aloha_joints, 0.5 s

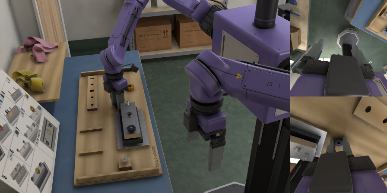R joints 132 48 23 112 -56 -61 36, 458 -298 32, 0 0 -100, 37 -93 0, 27. L joints 154 66 46 120 -24 -116 84, 401 286 269, 0 0 -100, 0 -100 0, 94. Torso joints 730. Base. Camera 707 806 837, -26 -78 -57, -94 35 -5
[2.691, 1.159, 0.807, 2.090, -0.419, -2.022, 1.460, 1.00, 2.307, 0.839, 0.401, 1.951, -0.978, -1.059, 0.622, 0.29, 0.730, 0.000, 0.000, 0.000]

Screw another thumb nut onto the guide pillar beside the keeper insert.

[2.688, 1.160, 0.807, 2.091, -0.424, -2.018, 1.459, 1.00, 2.349, 0.863, 0.415, 1.966, -0.948, -1.120, 0.635, 0.18, 0.731, 0.000, 0.000, 0.000]
